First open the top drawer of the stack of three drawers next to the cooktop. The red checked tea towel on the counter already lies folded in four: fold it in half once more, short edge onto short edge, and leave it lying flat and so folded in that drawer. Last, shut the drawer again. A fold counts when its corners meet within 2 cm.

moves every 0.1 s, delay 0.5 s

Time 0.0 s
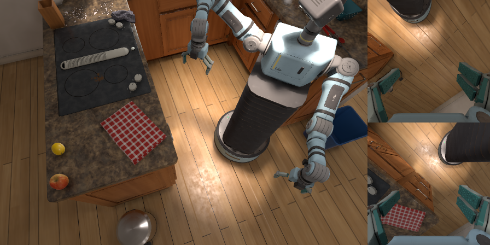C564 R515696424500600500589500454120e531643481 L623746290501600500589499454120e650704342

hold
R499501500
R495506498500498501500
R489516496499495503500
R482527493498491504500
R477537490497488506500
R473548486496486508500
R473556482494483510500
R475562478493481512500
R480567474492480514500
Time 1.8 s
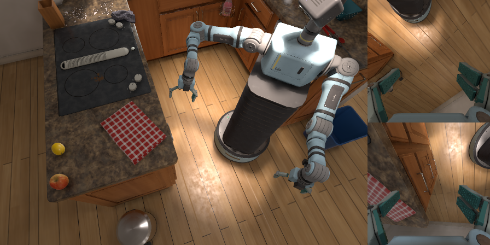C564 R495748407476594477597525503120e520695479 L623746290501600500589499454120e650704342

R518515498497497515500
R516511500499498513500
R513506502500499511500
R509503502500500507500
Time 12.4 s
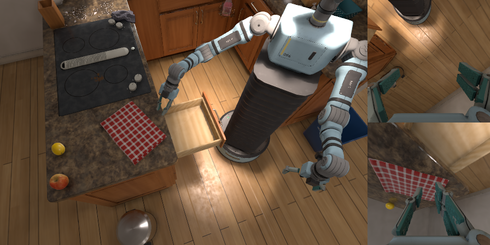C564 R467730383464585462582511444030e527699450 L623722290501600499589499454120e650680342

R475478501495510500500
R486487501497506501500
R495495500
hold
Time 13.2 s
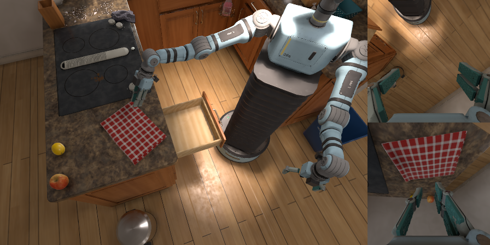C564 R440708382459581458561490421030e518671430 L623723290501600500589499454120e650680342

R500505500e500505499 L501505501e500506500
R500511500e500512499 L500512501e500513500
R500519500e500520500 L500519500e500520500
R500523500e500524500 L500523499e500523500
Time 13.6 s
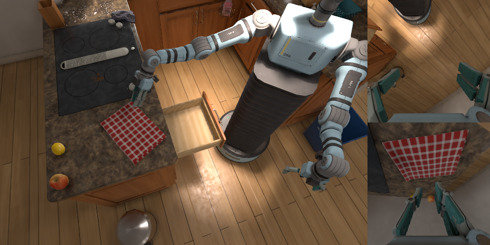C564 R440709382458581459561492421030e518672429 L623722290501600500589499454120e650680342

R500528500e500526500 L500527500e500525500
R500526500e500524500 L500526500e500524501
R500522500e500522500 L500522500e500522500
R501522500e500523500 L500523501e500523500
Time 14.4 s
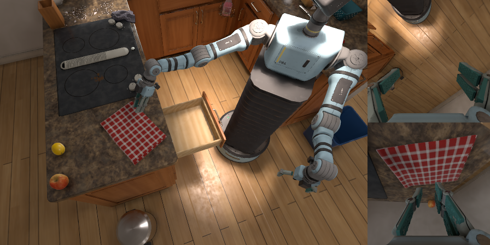C564 R440724381458581459561492421030e519684429 L623737290501600500589499454120e650693342

R500520500e500521500 L500520500e500520500
R500520500e500521500 L500521500e500521500
R500521500e500522500 L500521500e500522500
R500521500e500522500 L500521500e500522500
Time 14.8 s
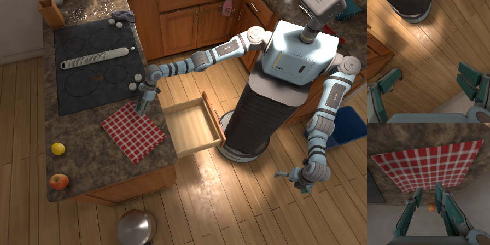C564 R440733381458581459561492421030e519694429 L623747290501600500589499454120e650702342

R501520500e500523500 L501520500e500522500
R501515500e500520500 L501516500e500519499
R500509501e500512500 L500509500e500512499
hold
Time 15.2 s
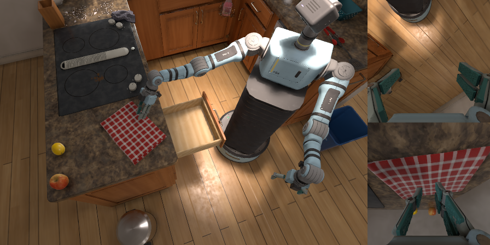C564 R440742381458581459561492421030e519703429 L623756290501600500589499454120e650711342

hold
hold
R501501500
hold
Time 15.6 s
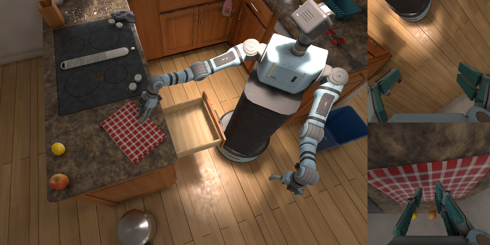C564 R440749381458581459561492421030e519712429 L623763290501600500589499454120e650720342

R500504499500500500540
R500510499499500501540
R499516499499500502540
R498518498499500502540
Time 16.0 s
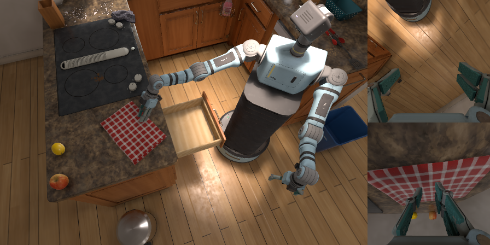C564 R440749382458581459561492421030e518713429 L623763290501600500589499454120e650721342

R498517498498500502530
R499517498
R502515500499501501500
R510509502502505498500
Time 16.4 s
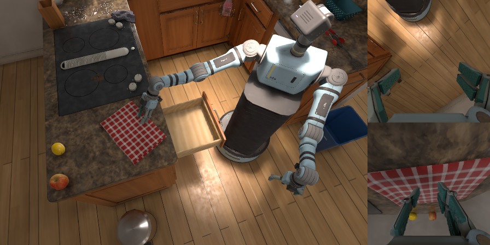C564 R440752381457580458561492421051e519714430 L623763290501600500589499454120e650721342

R519507505504509495500
R524508507506511492500
R528508508506512490500
R530508509506513489500
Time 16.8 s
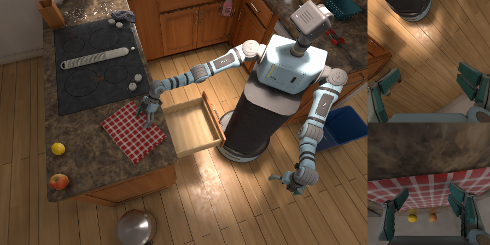C564 R439759380455578457561492421091e519718430 L623763290501600500589499454120e650721342

R530508510506513488500
R530508511506514488500
R528508510505513488500
R523507508504510489500
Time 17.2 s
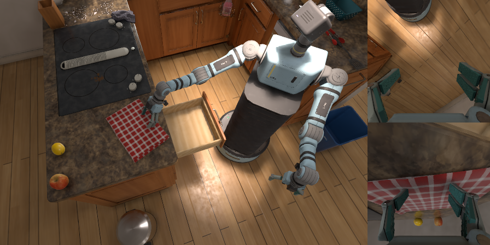C564 R449760383455584469547493412091e522727434 L623763290501600500589499454120e650721342

R516507506503507492500
R508506503502504495500
hold
hold
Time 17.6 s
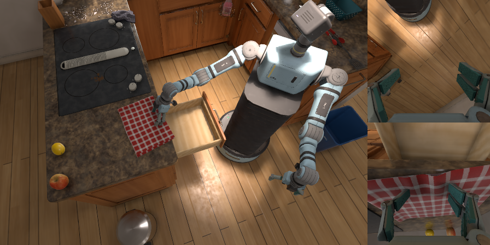C564 R461760387462591483529495404090e524731434 L623763290501600500589499454120e650721342

hold
R498490501
R495476504500500500500
R485472514497499503500 L500500500
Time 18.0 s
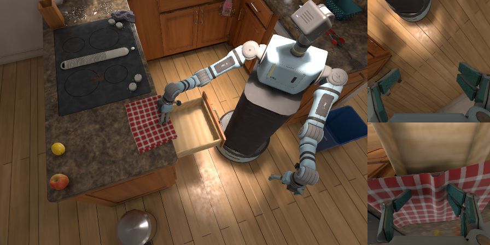C564 R465761389467594488522495403089e524731433 L623763290501600500589499454120e650721342

R475479525493498506500
R468489533490498508500
R464495536489498509500
R463497536489498509500
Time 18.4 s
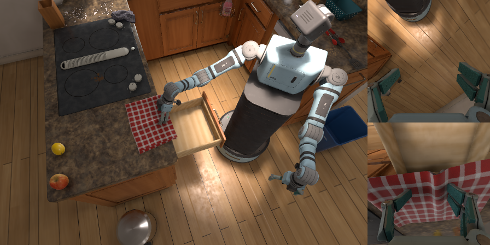C564 R465758389468594488523495403088e524730433 L623763290501600500589499454120e650721342

R463496534490498509500
R467495529491498508500
R473495525492498507500
R484496516495499505500
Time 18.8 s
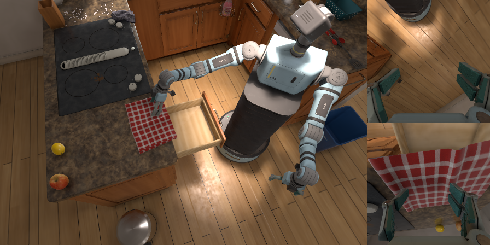C564 R454751399460589477526487404090e519726444 L623763290501600500589499454120e650721342

hold
hold
hold
R507502485502500499500
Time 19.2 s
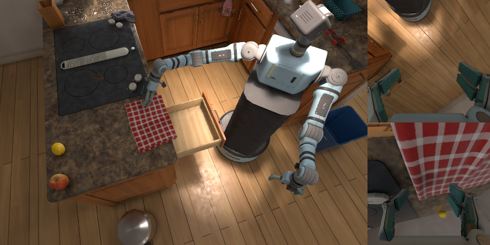C564 R439750412452580464531477408090e517720461 L623763290501600500589499454120e650721342

R515504469504500498500
R520503458506500498500
R522501453506500497500
R522501452505500497500
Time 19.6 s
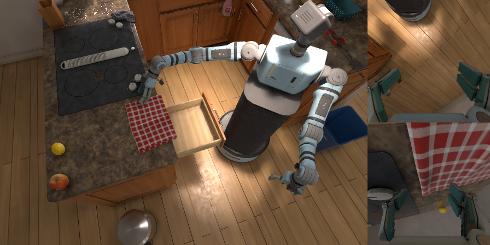C564 R437749415450578461532475409090e517718465 L623763290501600500589499454120e650721342

R521502454505500497500
R521502454506499497500
R520503454506499497500
R520503454506500497500
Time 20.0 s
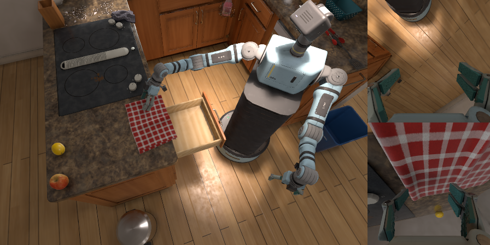C564 R444750399453582467531481407090e518724450 L623763290501600499589499454120e650722342

R520503455505500498500
R519505460505499498500
R516509467504499498500
R510512479502500499500
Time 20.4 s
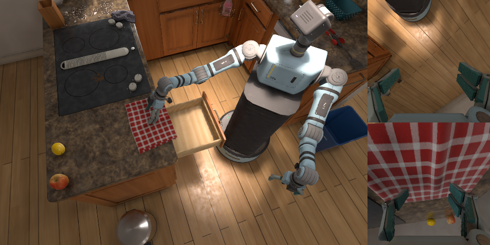C564 R452751382457586473531487406090e521724433 L623763290501600499589499454120e650722342

R504515491
R500518498
R499518499
R499511495499502502500
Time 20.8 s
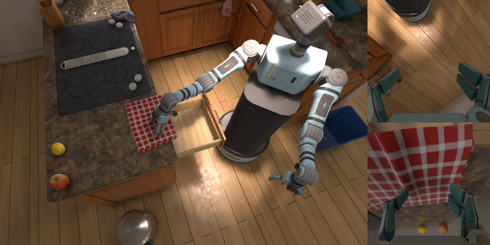C564 R460753364460590481531493405090e527718414 L623764290501600499589499454120e650722342

R499507492499505505500
R497506489498507506500
R496506489498506505500
R498506493498503503500
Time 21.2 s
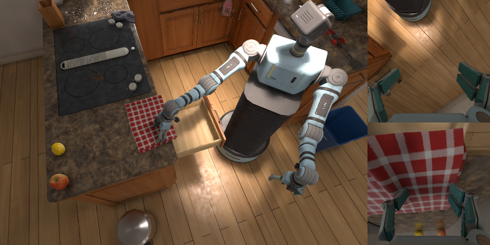C564 R462759360461590482531494405090e530715409 L623763290501600500589499454120e650722342

R499506498499501501500
hold
hold
hold
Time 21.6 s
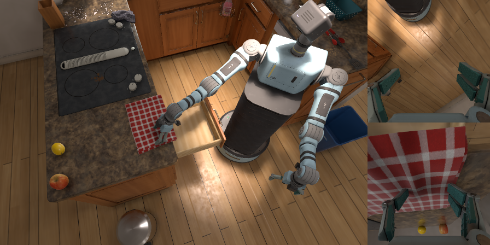C564 R461760357453586483524494403090e532716406 L623763291501600499589499454120e650722342

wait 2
R498491501
R496477506
R490476520497500500500
R486483536496499500500
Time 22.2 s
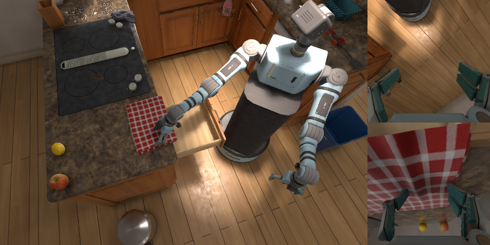C564 R461760356451586483523494403090e533717406 L623763291501600499589499454120e650721342

R482490547495498501500
R480496550495498501500
R479499549496499501500
R480499547496499501500
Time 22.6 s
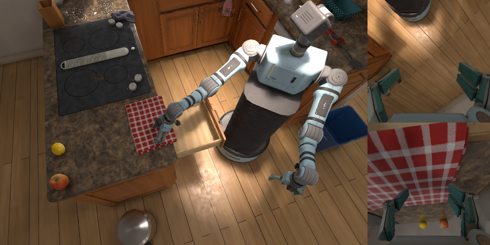C564 R460754358452586482523493403090e532717407 L623764290501600500589499454120e650721342

R481498548495498501500
R482498548495498501500
R481497550496498501500
R481497550496498501500
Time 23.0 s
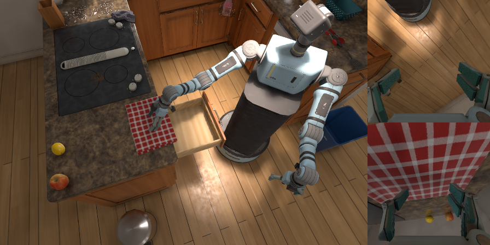C564 R453750376451583475526486404090e525725423 L623763291501600500589499454120e650721342

R482497546496498501500
R486498536496499501500
R492498521
R497498508
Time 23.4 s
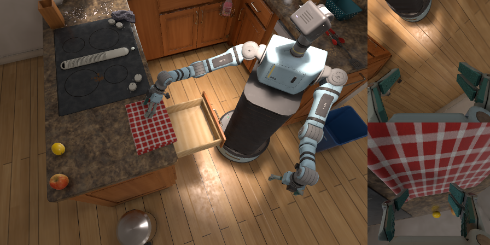C564 R445750396449580468528480406090e519726445 L623764290501600500589499454120e650721342

hold
hold
R501508500500500500460
R501514501500499500460
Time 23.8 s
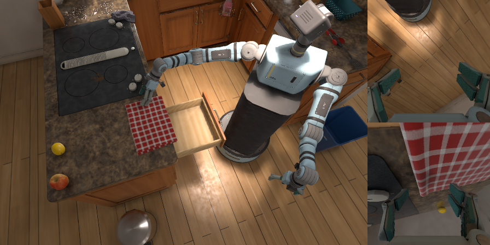C564 R438749413449577462531475408090e517719463 L623763291501600500589499454120e650721342

R500515502500499500460
R500513501500500500465
R500512500
R501511500
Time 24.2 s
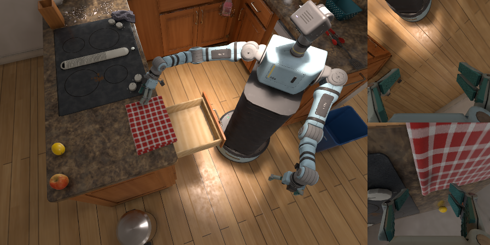C564 R438749414449577462531475408090e517718465 L623764290501600500589499454120e650721342

R501506500
R500502500
hold
hold
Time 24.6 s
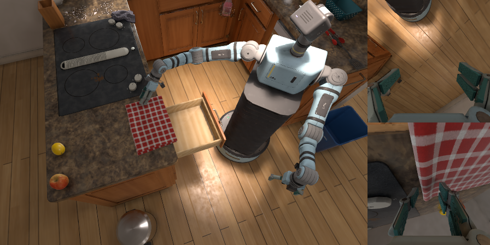C564 R438755414449577462531475408046e518720466 L623763290501600500589499454120e650721342

R501500500500500500460
R501500500500500500460
R500499500500500500460
R500499500500500500473
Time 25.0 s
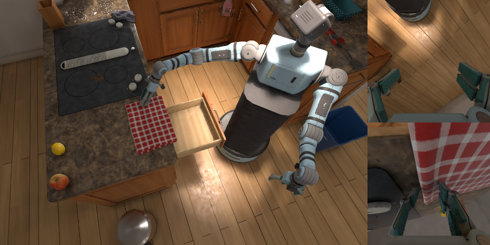C564 R438757414449577462531475408046e518721466 L623763290501600500589499454120e650721342

L500500500
hold
hold
hold
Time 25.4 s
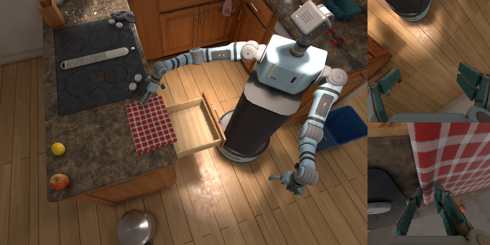C564 R438758414449577462531475408018e518721466 L623763290501600500589499454120e650721342

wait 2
R502491496506500501500
R504480491511499503500
R504471488514499505500
R503468486515500506500
R504467485516500506500
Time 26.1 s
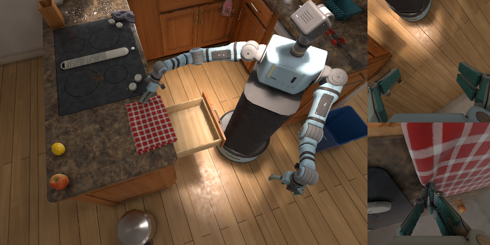C564 R438757414449577462531475408003e518721466 L623763290501600500589499454120e650721342

R505469484516500506500
R507472483516500506500
R509474481516501506500
R510477477515501506500
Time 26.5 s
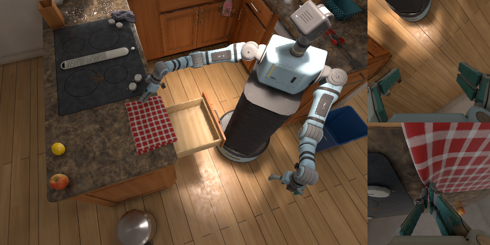C564 R439748411446580473534491406002e518722460 L623763290501600499589499454120e650721342

R510479474512501506500
R511482471507500504500
R512485469502500502500
R512491467499500502500
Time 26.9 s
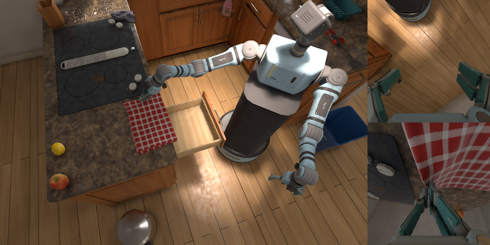C564 R442736404440579491534515407002e518721442 L623763290501600499589499454120e650721342

R512497467498499502500
R512502468499499502500
R512506468501499502500
R512510470502499503500
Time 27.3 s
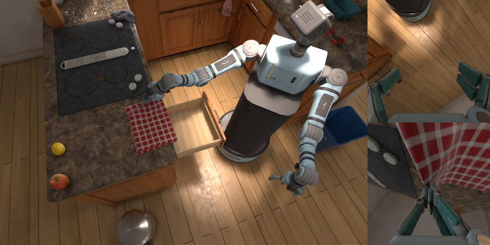C564 R446728393435576502532530410002e522718425 L623764290501600500589499454120e650721342

R513512472502499503500
R513514473501499503500
R512516474500499503500
R511518474500499503500
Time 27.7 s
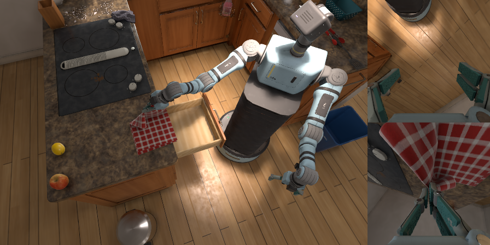C564 R451728379434575501532529410002e527716414 L623763290501600499589499454120e650721342

R510519474499498503500
R510520474498498503500
R509520476498498503500
R508518479498498502500
